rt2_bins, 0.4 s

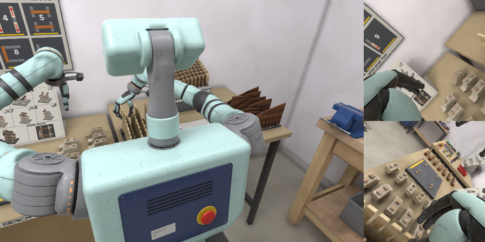R 575 -9 143, 0 0 -100, 0 100 0, 25, tips 13 21 105, 18 57 106, 4 58 105. L 537 203 263, 0 0 -100, -100 0 0, 81, tips 13 10 103, 18 -89 104, 3 -89 105. Base. Camera -317 132 658, 77 -36 -52, -40 -92 4

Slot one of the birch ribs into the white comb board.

0 128 128 127 128 128 128 224 129 135 126 128 122 126 128 126 127 128 128 128 128 128 128 0 128 128 128 128 128 128 128 128 128 128 128 128
